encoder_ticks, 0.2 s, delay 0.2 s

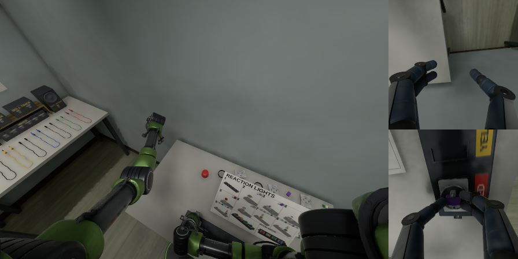R joints -73 -14 95 -45 -93 -73, 244 -8 51, 10 -6 -99, -85 51 -12, 24, tips 0 -21 145, 12 20 146, -12 20 146. L joints -5 37 55 -34 -69 -120, 727 220 207, 0 0 -100, 66 75 0, 62, tips 0 40 145, 12 -39 146, -12 -39 146. Torso joints 812. Base. Camera 112 -4 995, 66 -4 -75, -6 -100 0
1214,1884,3123,1535,986,1221,24,0,-21,145,12,20,146,-12,20,146,1989,2471,2672,1662,1260,681,62,0,40,145,12,-39,146,-12,-39,146,812,0,0,2048

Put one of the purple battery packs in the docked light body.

1214,1883,3127,1535,984,1218,29,0,-23,145,12,22,146,-12,22,146,1989,2471,2672,1662,1260,681,62,0,40,145,12,-39,146,-12,-39,146,812,0,0,2048
